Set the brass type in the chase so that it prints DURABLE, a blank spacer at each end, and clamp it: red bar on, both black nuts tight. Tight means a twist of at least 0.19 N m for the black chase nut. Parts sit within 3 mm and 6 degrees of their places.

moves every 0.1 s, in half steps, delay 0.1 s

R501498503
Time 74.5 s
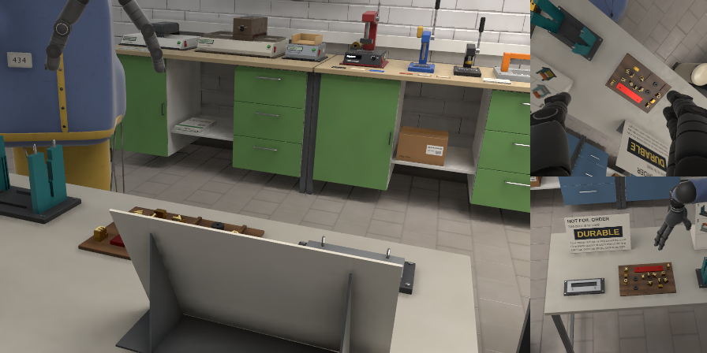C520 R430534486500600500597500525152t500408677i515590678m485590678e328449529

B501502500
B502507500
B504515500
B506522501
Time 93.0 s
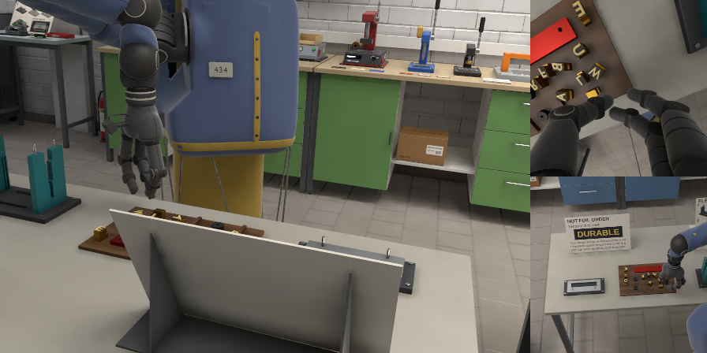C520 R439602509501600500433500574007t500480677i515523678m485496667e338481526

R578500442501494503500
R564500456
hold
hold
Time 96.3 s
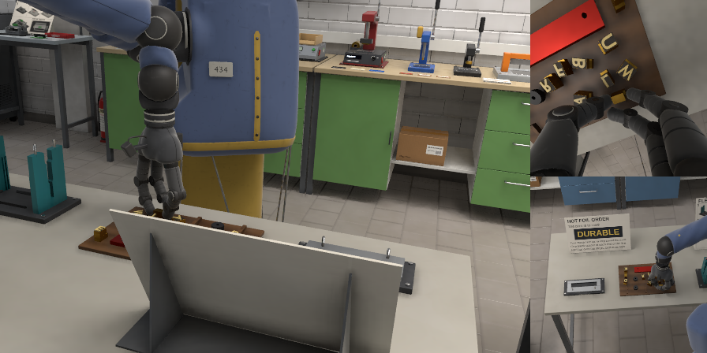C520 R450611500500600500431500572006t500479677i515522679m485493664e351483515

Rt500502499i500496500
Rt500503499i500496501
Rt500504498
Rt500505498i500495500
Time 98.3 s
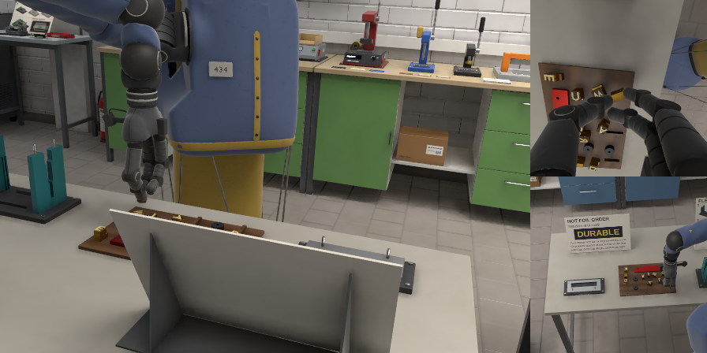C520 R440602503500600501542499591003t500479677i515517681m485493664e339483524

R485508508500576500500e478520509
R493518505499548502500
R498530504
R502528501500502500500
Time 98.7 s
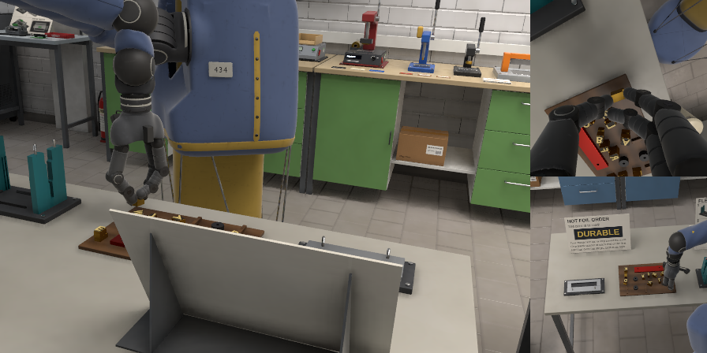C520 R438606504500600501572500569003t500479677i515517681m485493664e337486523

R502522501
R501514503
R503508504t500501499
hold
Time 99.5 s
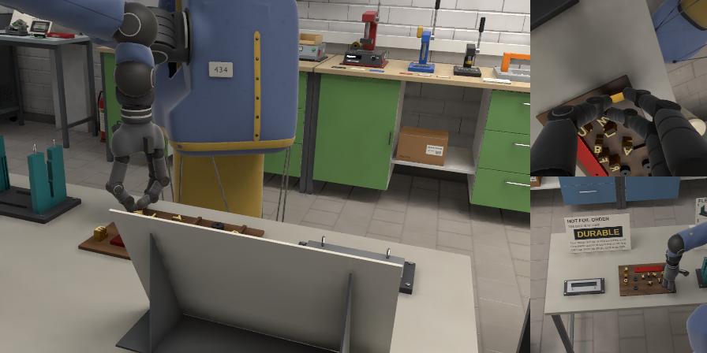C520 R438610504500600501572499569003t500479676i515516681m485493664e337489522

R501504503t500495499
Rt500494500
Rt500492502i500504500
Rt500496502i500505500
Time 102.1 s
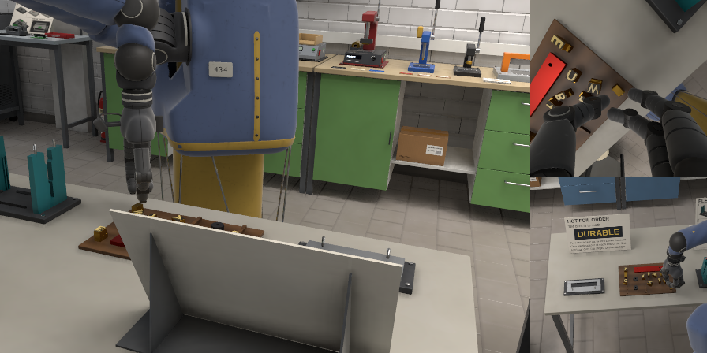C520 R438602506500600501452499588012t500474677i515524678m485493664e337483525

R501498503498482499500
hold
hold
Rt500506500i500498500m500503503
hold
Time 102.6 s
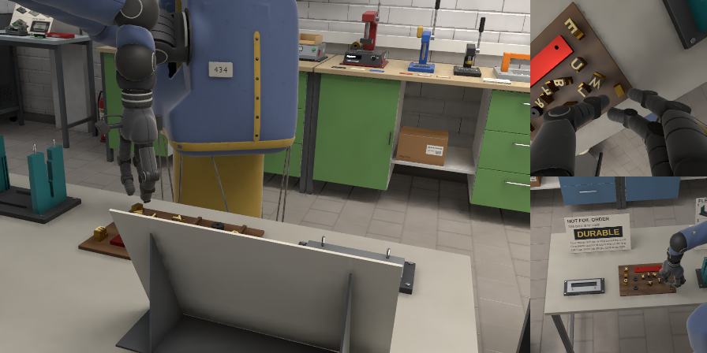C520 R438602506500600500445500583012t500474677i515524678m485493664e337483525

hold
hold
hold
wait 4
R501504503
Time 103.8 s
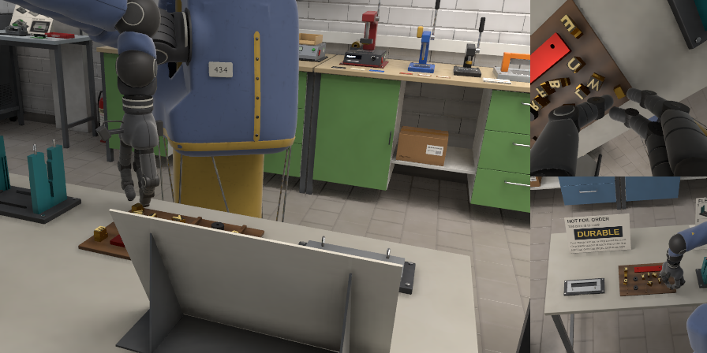C520 R438607506500600500444500583007t500480677i515523678m485496667e338485523

R501522503
R501510503
hold
hold
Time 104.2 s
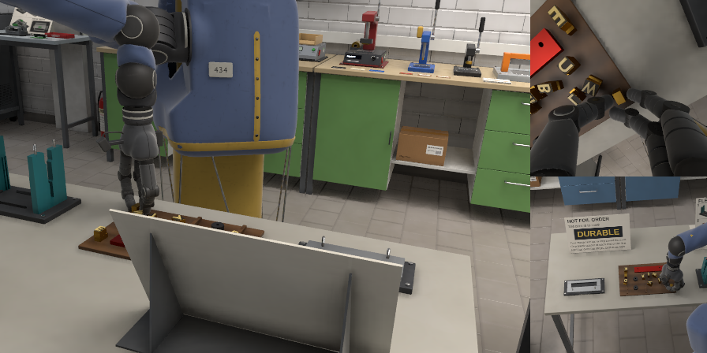C520 R437611506500600500444500583007t500480677i515523678m485496667e338487522

Rt500506500i500496501
hold
Ri500495500
R503498504i500494499
Ri500494499
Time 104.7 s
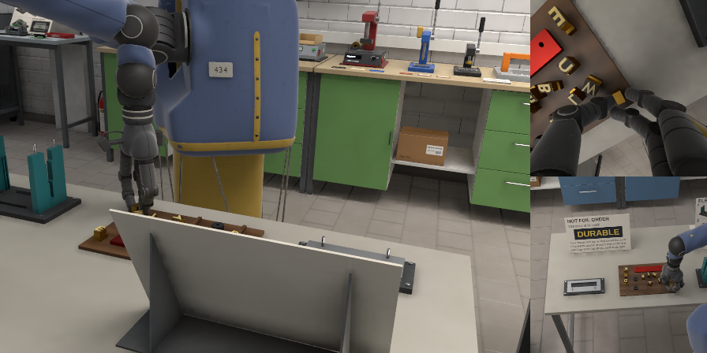C520 R438611506500600500444500583001t500484677i515518679m485497667e338487522

Ri500494499
Rt500502499i500493498
Rt500504499i500492498
Rt500506498i500492497
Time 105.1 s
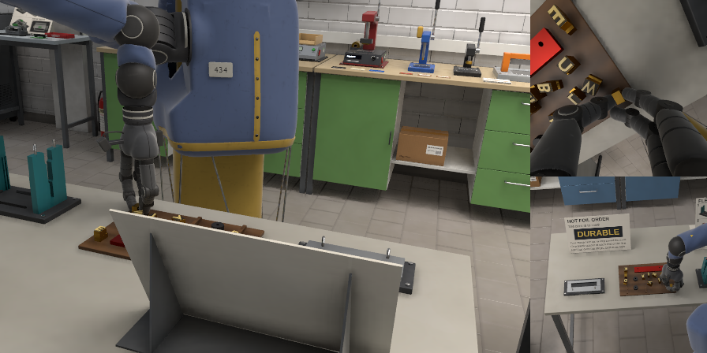C520 R438611506500600500444500583000t500484677i515514678m485497667e338487522

Rt500507498i500492497
Rt500509497i500492497
Rt500510496
R501496503t500511496
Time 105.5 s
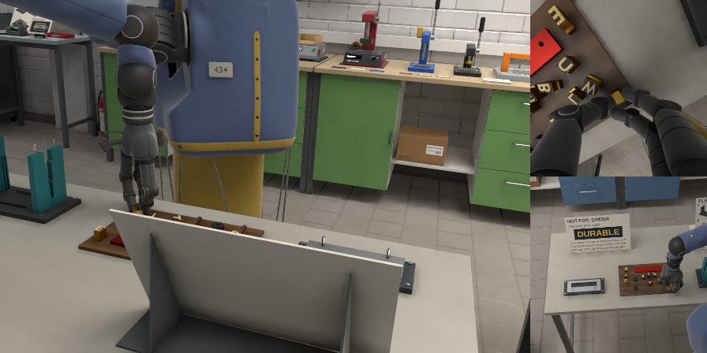C520 R438611506500600500444500583000t500485677i515513678m485497667e338487522

R501486503
R501472503
R501456503
R506446501e499476515
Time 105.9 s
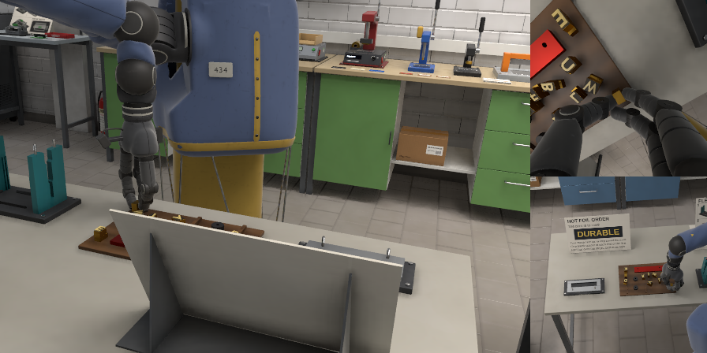C520 R438607506500600500444500583000t500486677i515514679m485498668e337485524

R533458487501500503500e527470491
R564478474501498503500e567472464
R590490462e592474450
R605490454501498503500
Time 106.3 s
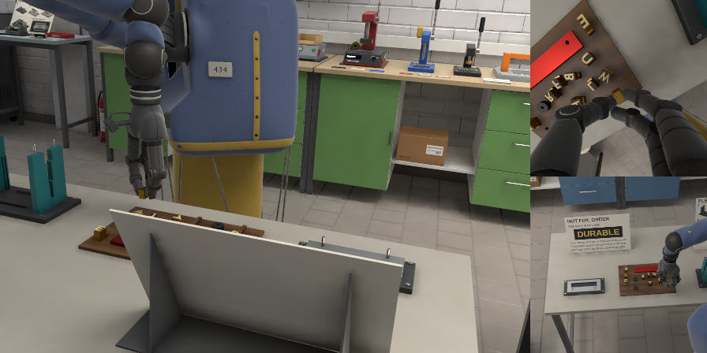C520 R447600502499600500444499583000t500486677i515514679m485498668e351477518

R619490449501498503500
R629490446e629486446
R637494445500496500500e636490451
R643494441500496500500e643498455
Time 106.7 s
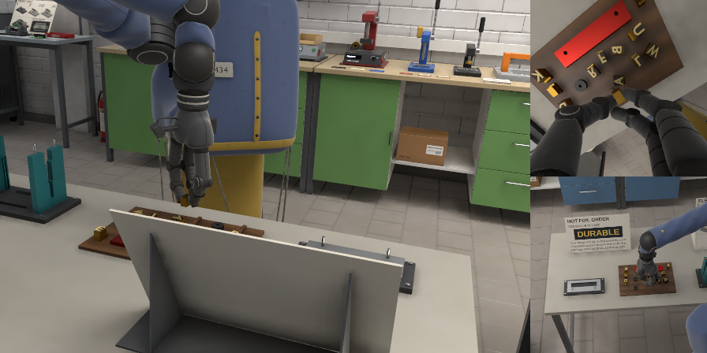C520 R473599490496600502443496582000t500486677i515514679m485498668e380473506

R644496439499496502500e645504460
R645498438e647508468
R642500438498498499500e643514477
R633502443500496500500e638520483
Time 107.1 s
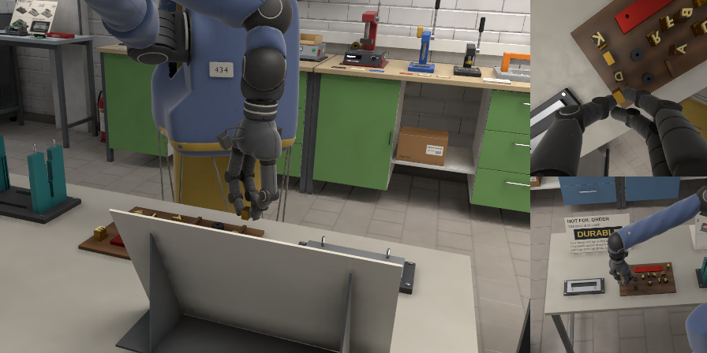C520 R504599476494600503441494580000t500487677i515514679m485498668e413474499

R622502447e632522489
R611504452497498501500
R594504459
R576504468497498501500
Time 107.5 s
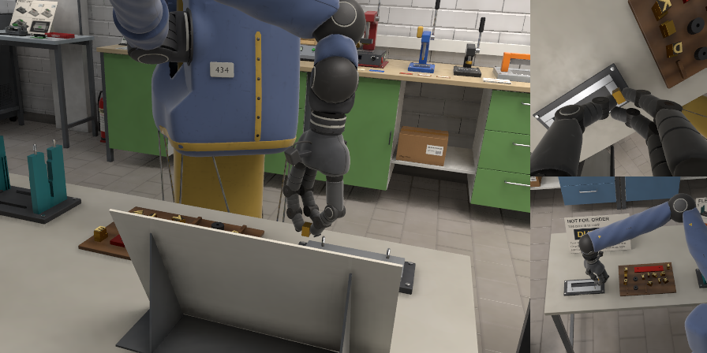C520 R530600465493600504439493579000t500487677i515514679m485498668e441478498

R540502482
hold
hold
hold
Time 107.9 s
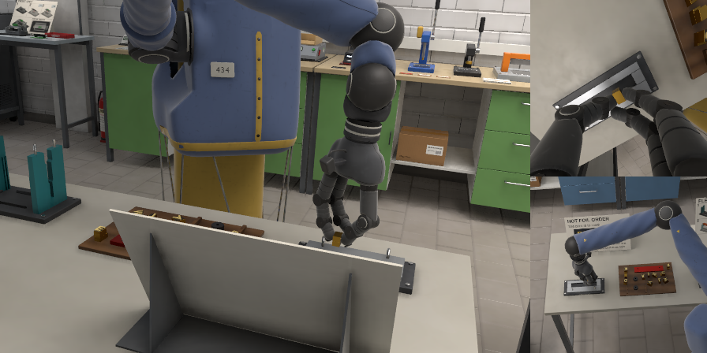C520 R538601462492600503439493579000t500487677i515514679m485498668e446479499

hold
R504498502
R504498502
R502498501
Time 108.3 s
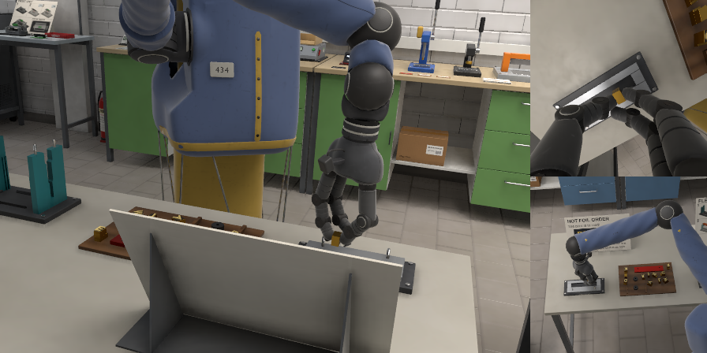C520 R538601462493600503439493579000t500487677i515514679m485498668e447479499

hold
hold
hold
R494498504
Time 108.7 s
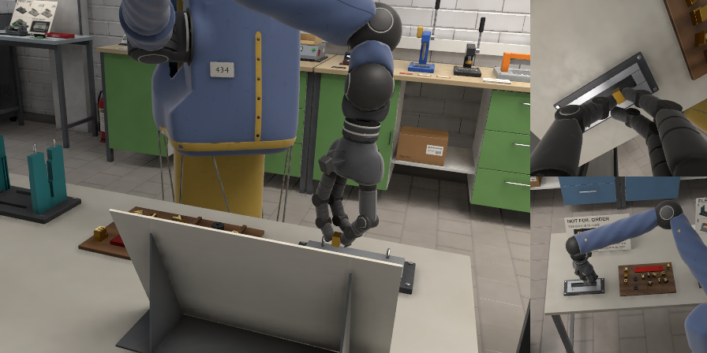C520 R538601461493600503439493579000t500487677i515514679m485498668e447479499

R487502505500498500500
R489510504
R496518503
R501520503
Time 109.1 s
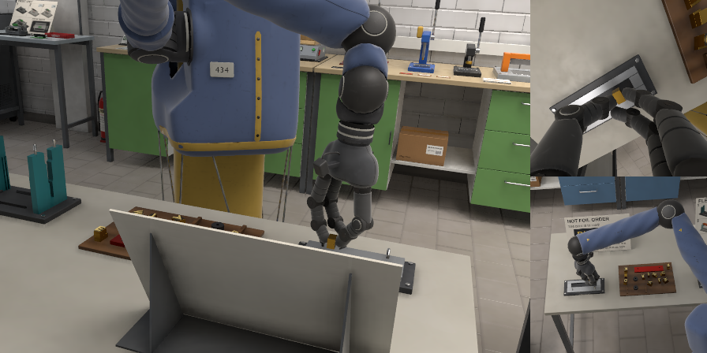C520 R536604461493600503438493578000t500487677i515514679m485498668e445480498

R503518504
R501518503
R501518503
R501512503
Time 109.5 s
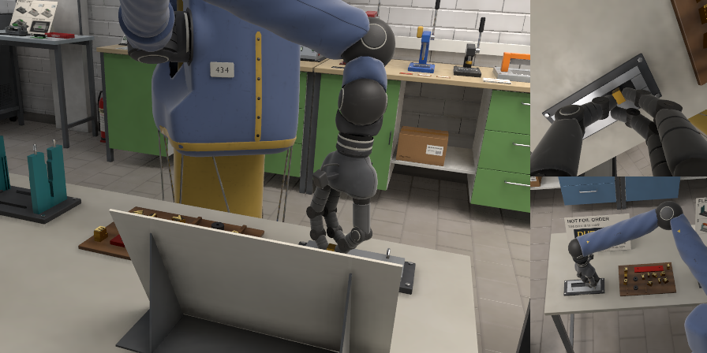C520 R536609462493600503438493578000t500487677i515514679m485498668e445483497

hold
hold
hold
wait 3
R499496502
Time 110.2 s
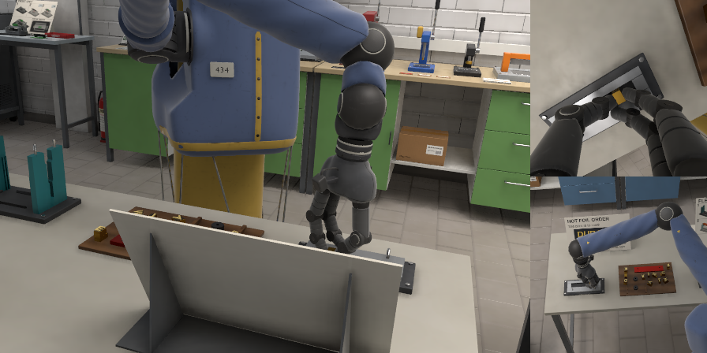C520 R536609462493600503438493578000t500487677i515514679m485498668e445484497

hold
hold
hold
Rt500496499i500504500
hold
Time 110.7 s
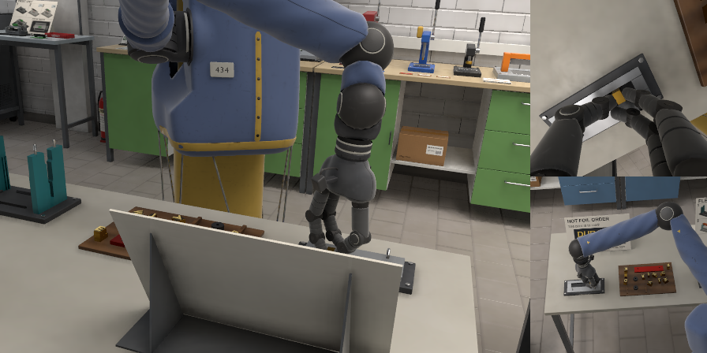C520 R536609461493600503438493578000t500486677i515515679m485498668e445484496

Rt500496499
R501498503t500496499i500504500
Rt500495499
Rt500493500i500502500
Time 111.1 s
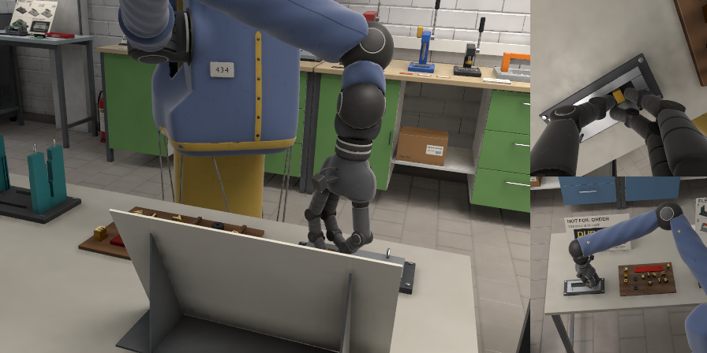C520 R536609462493600503438493578003t500482675i515519679m485496667e445484496

Rt500491502
Rt500492503i500502501
Rt500495503
R502500501t500498502i500503501
Rt500500502
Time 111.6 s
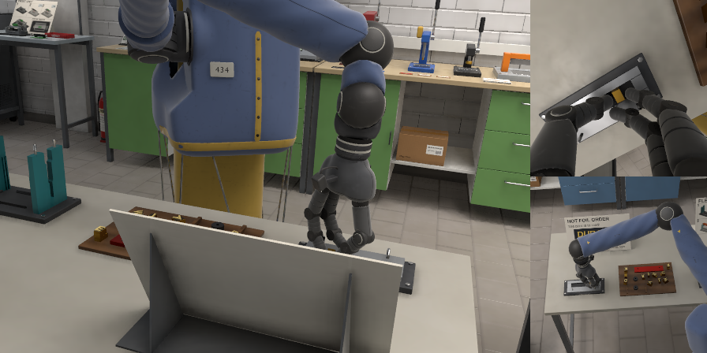C520 R536609462493600503438493578006t500480675i515520679m485496667e445484497

Rt500501502i500503501
R501498503
R501488503
R499474502t500496500i500499500
R498458504496500494500e475478505
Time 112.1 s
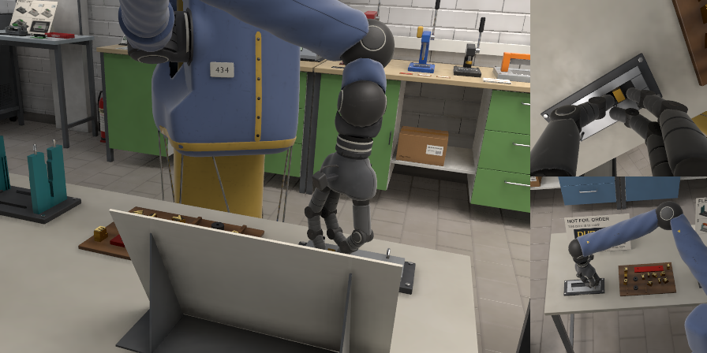C520 R536607462493600503438493578006t500480677i515522680m485496667e444482497

R493452505494494486500t500498500i500499499
R462460515496466489500t500501500i500501499
R427476526500436496500
R400486535500424500500
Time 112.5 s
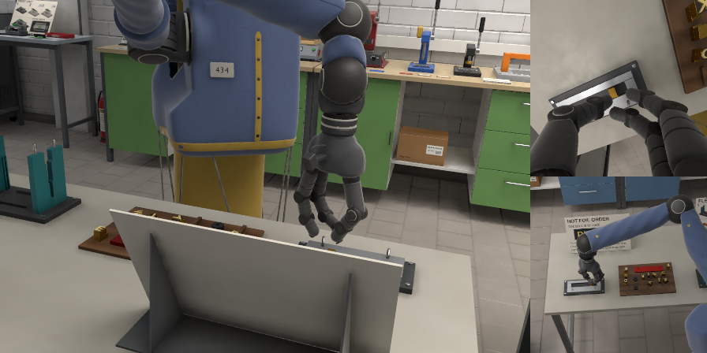C520 R527599464500600500420500560007t500479677i515522679m485496667e429474499

R379492541500420500500e394456521
R369498544502420501500e387460525
R369504544502420501500e385478521
R389512539502420501500e391512509
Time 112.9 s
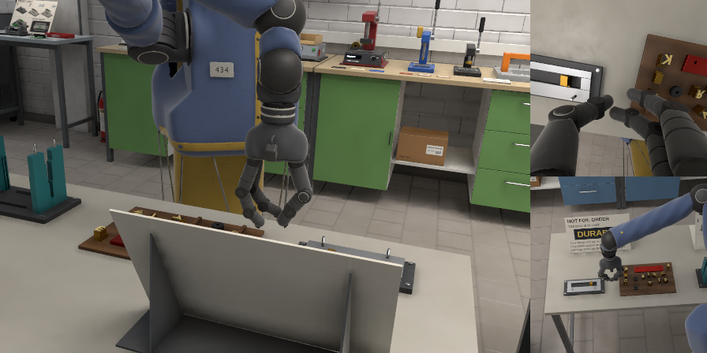C520 R500599473500600499400500504007t500480677i515522679m485496667e404466504

R412516530501426503500e415520505
R452512516501454503500
R488502507
hold
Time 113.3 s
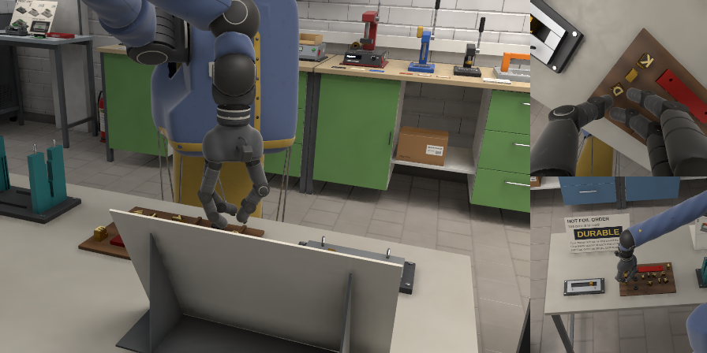C520 R487602477500600499405500469007t500480677i515522679m485496667e392468505

hold
R502496501500500500500t500494500i500502500m500497497
hold
Rm500497497
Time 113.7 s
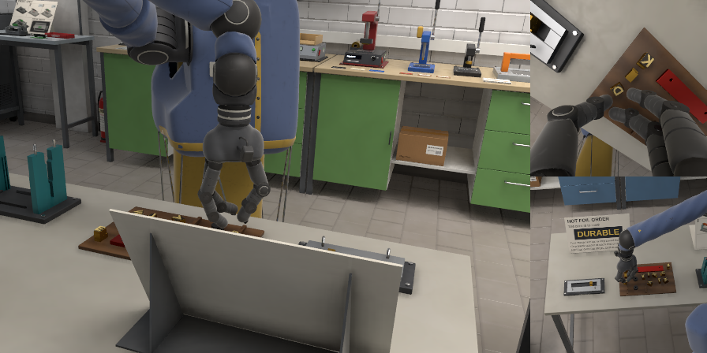C520 R487602477500600500405500469011t500475677i515523679m485494665e392468505

R501498503
hold
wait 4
R504504502
R505512503
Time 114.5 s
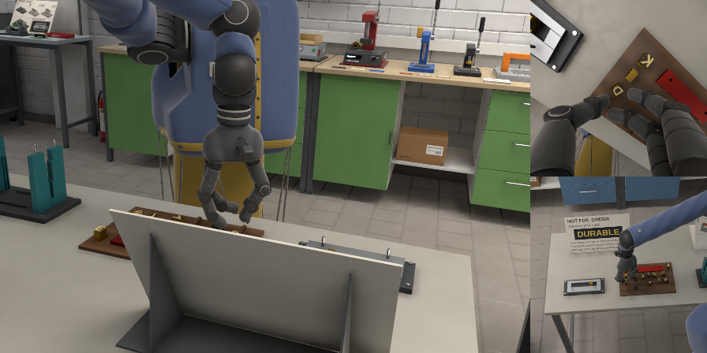C520 R488602477500600500405500469012t500474677i515524679m485493664e392468505

R505520503
R503524504e500534482
R501524503e490544479
R501522503e489542481
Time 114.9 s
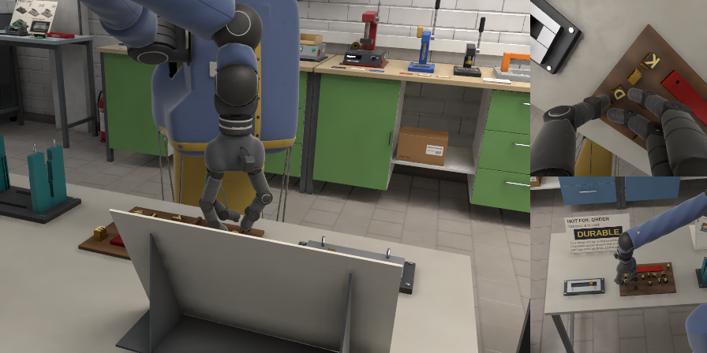C520 R488608477500600500405500469012t500474677i515524679m485493664e392474502

R501512503e495526488
Re498512495
hold
hold
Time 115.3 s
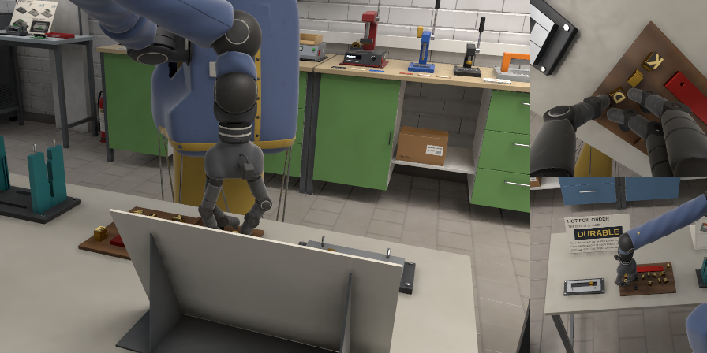C520 R488609477500600500405500469012t500474677i515524679m485493664e392476501

R501498503t500506500i500496501
hold
Rt500506500i500496500
Rt500504500i500494499
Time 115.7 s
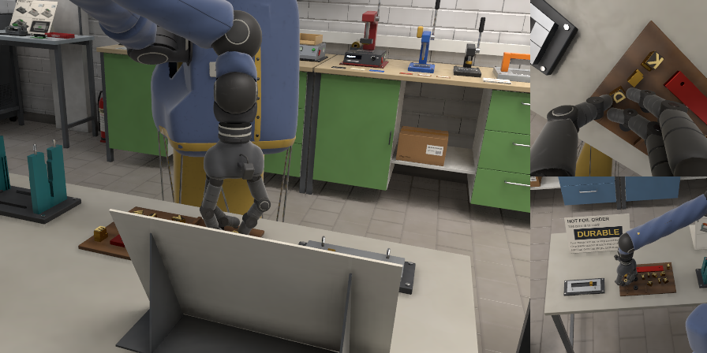C520 R488609477500600500405500469005t500479677i515521680m485493664e392476501

Rt500504500i500494499
Rt500505499i500494499
Rt500507498i500494499
Rt500508498
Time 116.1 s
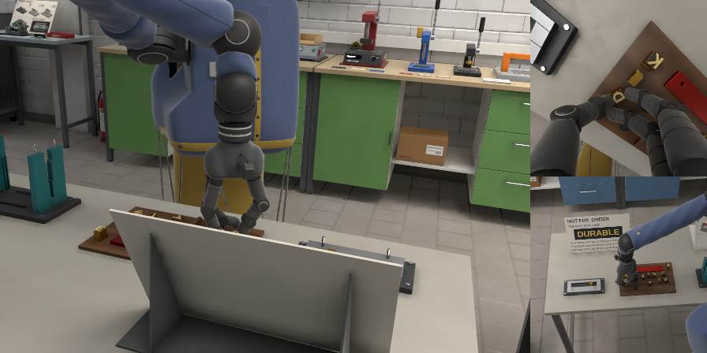C520 R488609477500600500405500469003t500481677i515519680m485493664e392476501

Rt500508497
hold
Ri500493498
hold
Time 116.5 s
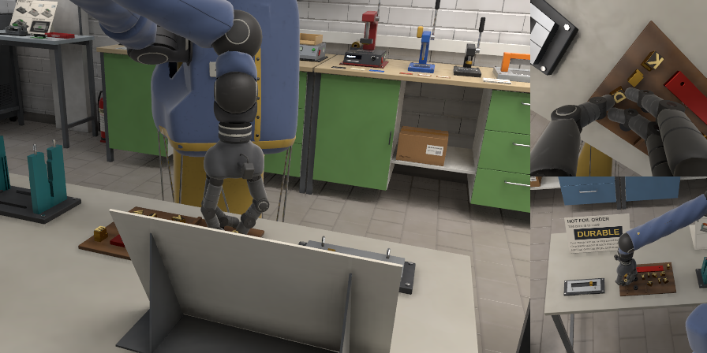C520 R488609477500600500405500469002t500482677i515520680m485494664e392476501

R501496503
R501486503
R501474503
R501460503
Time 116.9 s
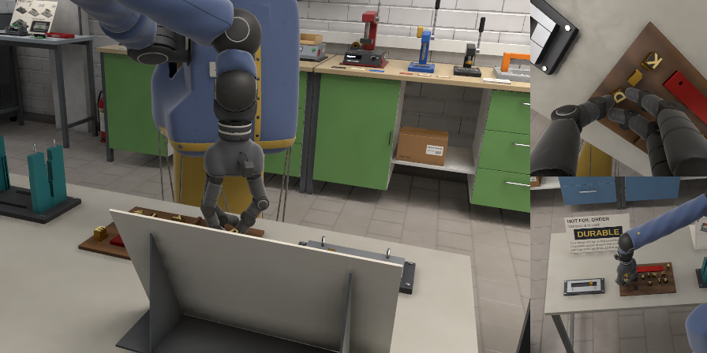C520 R488607477500600500405500469002t500482677i515520680m485494664e391475502

R508454502499498502500
R540460491499492502500
R578474478498486504500
R608484466496480504500e618488487
